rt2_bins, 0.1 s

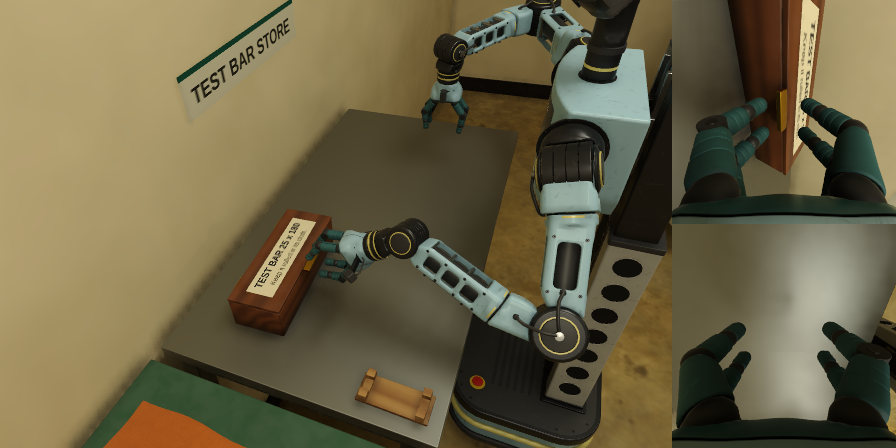R 388 -250 122, 0 0 -100, -100 0 0, 79, tips 19 -48 131, 19 48 131, -19 48 131, -19 -48 131. L 511 357 99, 86 4 -51, 51 2 86, 34, tips 19 25 131, 19 -25 131, -19 -25 131, -19 25 131. Base. Camera 143 1012 849, 34 -68 -66, -92 -39 -7

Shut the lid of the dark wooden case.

0 128 128 128 128 128 128 74 128 128 128 128 128 128 128 128 128 128 128 128 125 128 134 127 137 127 177 128 128 128 128 128 128 128 128 128 128 128 128 128 128 128
